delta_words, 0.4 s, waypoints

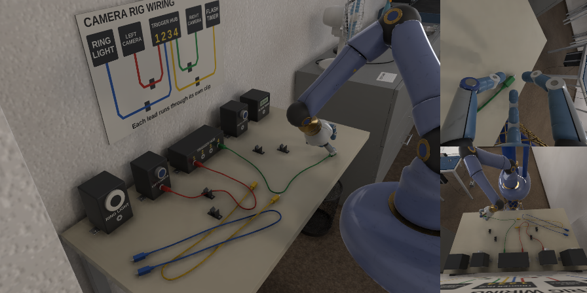R 344 627 973, 54 71 45, 83 -36 -44, 34, tips 0 -25 146, 22 12 147, -22 12 147. Base. Camera 1456, -2 54 84, 100 5 0

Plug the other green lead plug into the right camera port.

R left 1 down 8 near 1 tipaway 0 close 3t500502500i499499500m501499500 B500500500
